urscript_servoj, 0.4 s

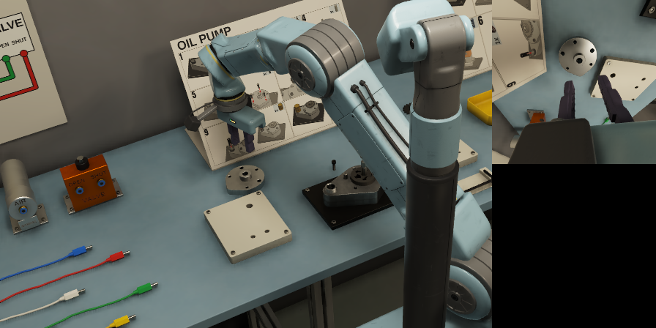R joints -24 38 -11 81 -13 73 61, 614 171 113, -1 0 -100, -94 -34 1, 34. Torso joints 437. Camera -518 540 972, 75 -25 -61, -40 -91 -12
servoj([-0.4159, 0.6630, -0.1926, 1.4135, -0.2254, 1.2770, 1.0666])
rq_move(136)
set_torso([0.437])

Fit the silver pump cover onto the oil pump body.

servoj([-0.4153, 0.7350, -0.1820, 1.4666, -0.1564, 1.1195, 1.1108])
